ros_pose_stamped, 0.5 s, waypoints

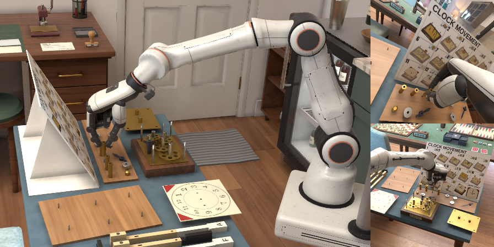R 710 227 78, 4 2 -100, 94 34 4, 0, tips 21 53 176, 23 82 177, 10 64 89, -14 60 80, -31 59 72. Base. Camera 70 1614 913, 25 -86 -45, -95 -31 7
pose: {position: {x: 0.7097, y: 0.2274, z: 0.0783}, orientation: {x: 0.575, y: 0.818, z: 0.019, w: 0.012}}
gripper: {position: 0.0000}
thumb: {thumb_x: 0.0210, thumb_y: 0.0526, thumb_z: 0.1761}
index: {index_x: 0.0226, index_y: 0.0820, index_z: 0.1773}
middle: {middle_x: 0.0096, middle_y: 0.0635, middle_z: 0.0893}
ring: {ring_x: -0.0144, ring_y: 0.0597, ring_z: 0.0803}
little: {little_x: -0.0311, little_y: 0.0590, little_z: 0.0724}
base: {forward: 0.0000, left: 0.0000, turn_left: 0.000}

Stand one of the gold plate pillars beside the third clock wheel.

pose: {position: {x: 0.6967, y: 0.2110, z: 0.1145}, orientation: {x: 0.575, y: 0.818, z: 0.019, w: 0.012}}
gripper: {position: 0.0005}
thumb: {thumb_x: 0.0220, thumb_y: 0.0619, thumb_z: 0.1735}
index: {index_x: 0.0235, index_y: 0.0740, index_z: 0.1748}
middle: {middle_x: 0.0096, middle_y: 0.0646, middle_z: 0.0890}
ring: {ring_x: -0.0148, ring_y: 0.0600, ring_z: 0.0804}
little: {little_x: -0.0309, little_y: 0.0595, little_z: 0.0719}
base: {forward: -0.0001, left: 0.0001, turn_left: 0.000}
